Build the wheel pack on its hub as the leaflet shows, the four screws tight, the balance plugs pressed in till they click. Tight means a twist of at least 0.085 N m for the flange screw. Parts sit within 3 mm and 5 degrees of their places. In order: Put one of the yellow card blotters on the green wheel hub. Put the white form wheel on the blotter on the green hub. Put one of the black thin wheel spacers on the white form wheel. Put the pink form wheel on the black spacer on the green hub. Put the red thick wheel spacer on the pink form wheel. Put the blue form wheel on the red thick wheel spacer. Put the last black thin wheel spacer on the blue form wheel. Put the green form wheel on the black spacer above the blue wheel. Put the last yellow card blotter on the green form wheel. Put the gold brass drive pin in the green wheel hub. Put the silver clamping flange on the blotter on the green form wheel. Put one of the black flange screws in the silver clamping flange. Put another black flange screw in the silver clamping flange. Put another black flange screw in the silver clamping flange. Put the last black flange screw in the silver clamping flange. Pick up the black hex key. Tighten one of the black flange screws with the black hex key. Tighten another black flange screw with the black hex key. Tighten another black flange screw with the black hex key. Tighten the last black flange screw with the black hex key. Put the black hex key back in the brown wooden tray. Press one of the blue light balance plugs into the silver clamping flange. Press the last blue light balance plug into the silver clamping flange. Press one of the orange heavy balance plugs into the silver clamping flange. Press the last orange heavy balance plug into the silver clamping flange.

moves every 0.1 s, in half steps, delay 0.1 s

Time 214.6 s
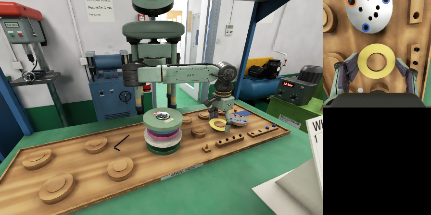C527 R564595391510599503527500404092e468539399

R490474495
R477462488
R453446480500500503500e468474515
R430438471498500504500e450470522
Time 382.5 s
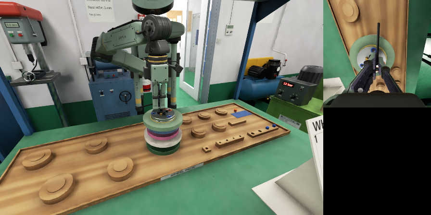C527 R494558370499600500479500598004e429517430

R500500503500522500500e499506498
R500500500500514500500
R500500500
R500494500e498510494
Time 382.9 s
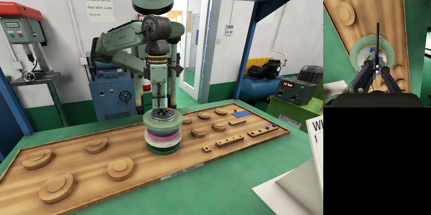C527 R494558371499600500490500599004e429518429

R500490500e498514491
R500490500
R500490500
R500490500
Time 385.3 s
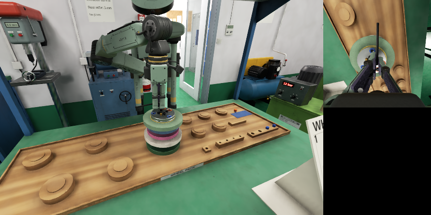C527 R494558371499600500490500600004e428520428

hold
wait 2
R511500501
hold
R513500502
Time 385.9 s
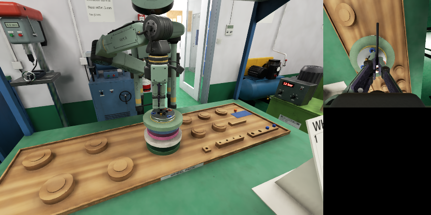C527 R494558371498600500491500600004e429520427

R514500501
hold
hold
hold
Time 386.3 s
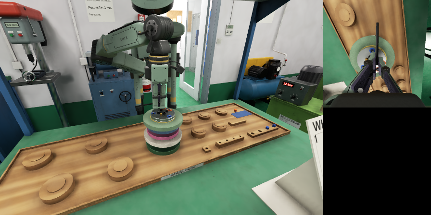C527 R494558371497600500491500600004e429520427

hold
R508502501
R503502500
R500502500
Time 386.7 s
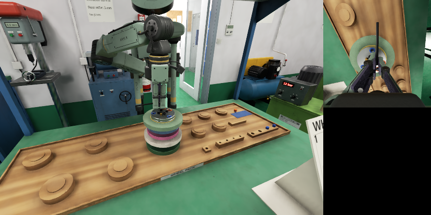C527 R494558371498600500491500600004e429520427

R499502498
hold
R500498500499500498500
R500494500
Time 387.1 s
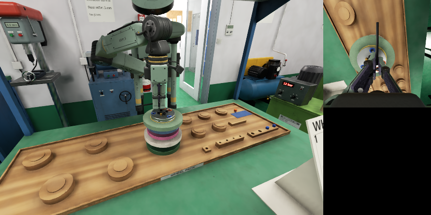C527 R494559371499600500490500599004e428521428

R499490498
R499488498
R500488500
R500488500
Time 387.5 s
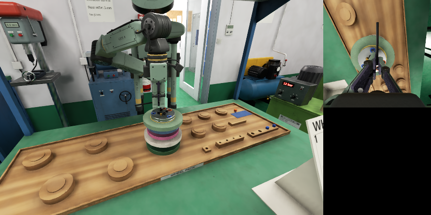C527 R494557370500600500490500600004e428520428

R500490500
hold
hold
hold
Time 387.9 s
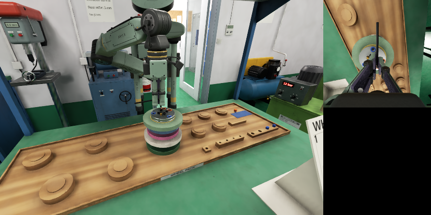C527 R494555370500600500490500600004e429519428

R503500495500450500500e505512488
R507500486500402500500
R510502484501382502500e512538465
R511502485501382502500e514518477
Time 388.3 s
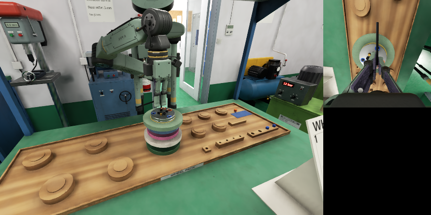C527 R495555369500600500447500585004e429523425

R511502488500378500500e514506485
R511500488500378500500e511506488
R512500490500378500500e511500491
R512500492500382500500e511504488
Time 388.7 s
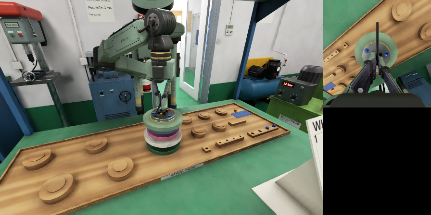C527 R497555366500600500401500512004e432526421

R512500495500382500500e509498495
R510500496500380500500e508502493
R509500498500380500500e504496499
R509502498500382500500e505502496
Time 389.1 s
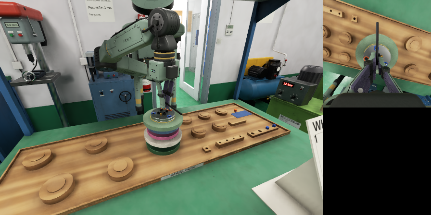C527 R499555365500600500428500431004e434526419

R507500499500380500500e503496500
R506500500500380500500e502502499
R503500500500378500500e500502500
R501502502502378499500e500500500
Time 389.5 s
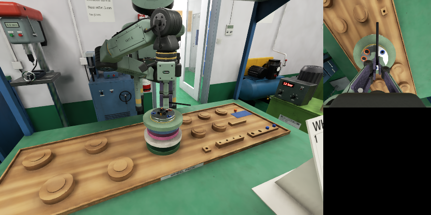C527 R500555365500600500507500400004e435525419

R498500501502380499500e497498503
R497498503499382498500e495498504
R494500502499380498500e494500505
R491500502500378500500e494500505
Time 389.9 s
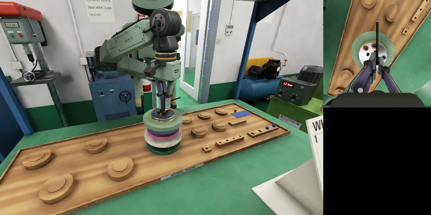C527 R500555365500600500582500443004e435526419

R491500502500380500500e494508500
R492500499500380500500e495498504
R490500498500378500500e496510498
R492502497500390500500e498522491
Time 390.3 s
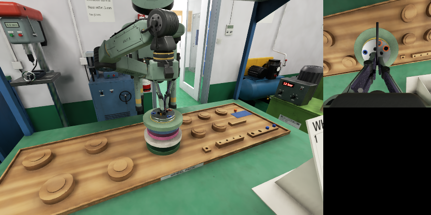C527 R498556365500600500596500528004e434526420

R496508498500428500500e498522491
R500512500500482500500e497510497
R503508500500544500500e500494503
R506504500500592500500e501476510
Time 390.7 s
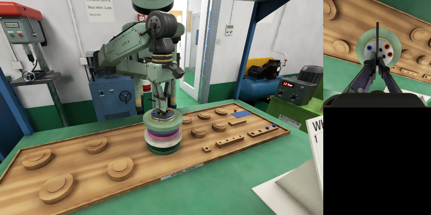C527 R498557365500600500579500561004e433530418

R510504502501614502500e505466515
R510504502501618502500e505464515
R508504501500618500500e505476509
R507504499500618500500
